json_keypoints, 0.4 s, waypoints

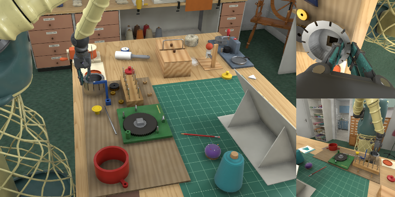R 423 81 79, -1 0 -100, -96 29 1, 21. Base. Camera 218 -1276 919, 31 75 -58, 92 -38 0
{"arm": {"points": [424.8, 81.3, 198.7, 442.9, 75.2, 78.5, 403.4, 87.1, 79.0]}, "base": [0.0, 0.0, 0.000]}

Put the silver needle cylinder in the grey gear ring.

{"arm": {"points": [425.3, 69.9, 332.7, 441.5, 64.5, 212.9, 411.2, 73.6, 212.5]}, "base": [-0.1, 0.0, 0.000]}
